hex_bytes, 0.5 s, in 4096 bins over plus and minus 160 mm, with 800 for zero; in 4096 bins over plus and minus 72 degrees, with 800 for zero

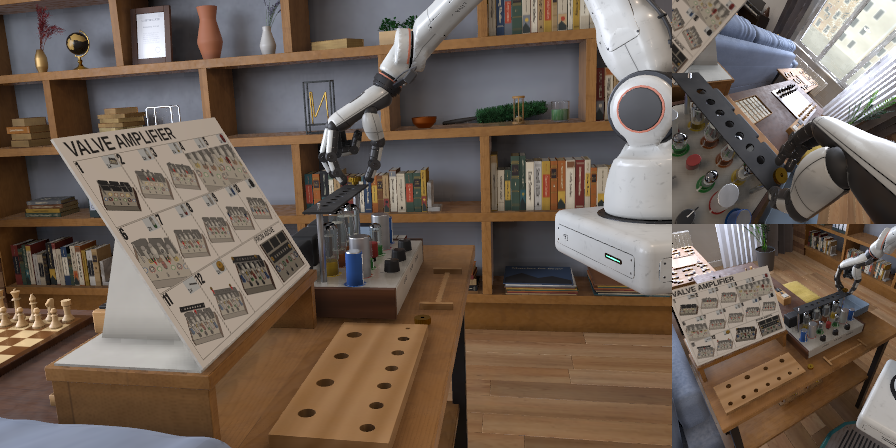R 31 185 1444, 0 100 2, -100 0 -1, 36, tips 21 38 176, 34 95 178, 9 95 177, -14 57 94, -30 55 85. Base. Camera 1178, -1 20 98, 100 6 0

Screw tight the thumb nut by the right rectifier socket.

7FD80D7FD7FA7FF2FCBCE800800800800800800800800800800800800800800800800800800
